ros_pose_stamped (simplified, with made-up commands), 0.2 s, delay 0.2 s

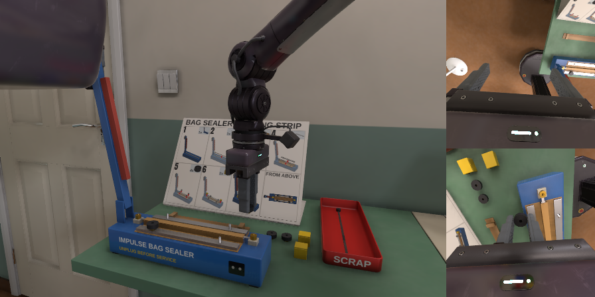R 411 -208 119, 0 0 -100, -98 17 0, 24. L 494 289 402, 0 0 -100, 0 -100 0, 110. Base. Camera -130 -349 341, 92 33 -18, 34 -94 0
right_pose: {position: {x: 0.4112, y: -0.2080, z: 0.1190}, orientation: {x: 0.643, y: -0.766, z: 0.000, w: 0.000}}
right_gripper: {position: 0.0238}
left_pose: {position: {x: 0.4944, y: 0.2885, z: 0.4015}, orientation: {x: 1.000, y: 0.000, z: -0.001, w: 0.000}}
left_gripper: {position: 0.1100}
base: {forward: 0.0000, left: 0.0000, turn_left: 0.000}

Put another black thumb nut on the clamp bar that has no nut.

right_pose: {position: {x: 0.4049, y: -0.1987, z: 0.1178}, orientation: {x: 0.747, y: -0.665, z: 0.000, w: 0.001}}
right_gripper: {position: 0.0189}
left_pose: {position: {x: 0.4944, y: 0.2884, z: 0.4015}, orientation: {x: 1.000, y: 0.000, z: -0.001, w: 0.000}}
base: {forward: 0.0002, left: -0.0001, turn_left: 0.000}
